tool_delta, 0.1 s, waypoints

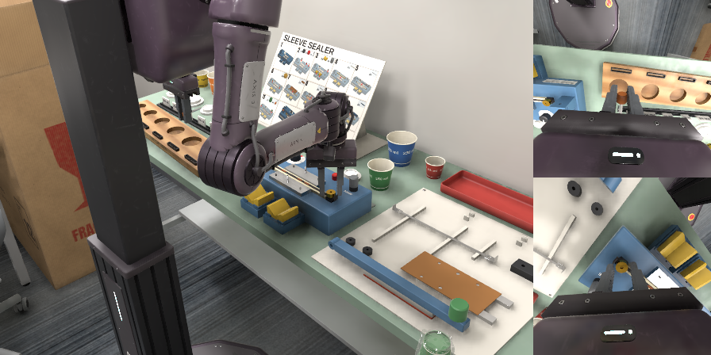R 110 696 1071, 0 100 -1, -100 0 6, 29. L -257 619 1350, 0 100 -1, -64 0 77, 17. Base. Camera 779, -3 52 85, 100 6 0

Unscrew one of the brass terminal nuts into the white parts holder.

R500500500500500500500 L500500500500499499483 B500500500
